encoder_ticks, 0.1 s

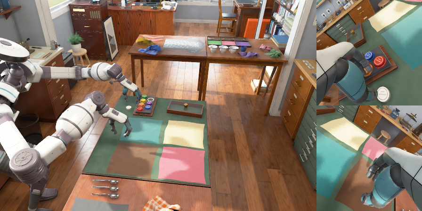R joints 108 62 -67 120 52 -90 72, 723 -294 935, 0 0 -100, 95 -33 0, 43, tips 21 26 154, 30 90 155, 6 90 154. L joints 94 40 -53 103 50 -78 31, 825 138 874, 1 1 -100, -95 32 -1, 49, tips 21 -24 153, 30 -93 155, 6 -93 155. Torso joints 325. Base. Camera 741 -1430 1849, 15 82 -55, 98 -18 0
3274,2754,1287,3418,2641,1019,2867,43,21,26,154,30,90,155,6,90,154,3116,2509,1447,3218,2623,1160,2400,49,21,-24,153,30,-93,155,6,-93,155,325,0,0,2048

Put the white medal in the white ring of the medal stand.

3274,2753,1286,3417,2640,1018,2867,44,21,26,154,30,90,154,6,90,154,3090,2524,1447,3252,2615,1160,2417,49,21,-23,153,30,-93,155,6,-93,155,325,0,0,2048
